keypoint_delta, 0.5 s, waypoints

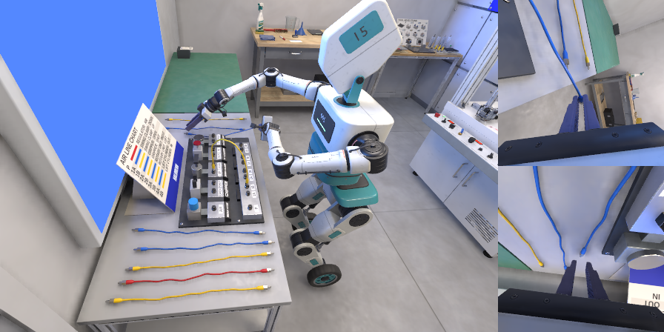R -290 763 1191, -70 71 -3, 5 1 -100, 23. L 114 786 1260, -14 49 86, 2 -87 50, 11. Base. Camera 816, 4 65 76, 100 -6 0

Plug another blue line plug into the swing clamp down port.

R503537500500500500500500500 L500500500500509494500490505 B500500500
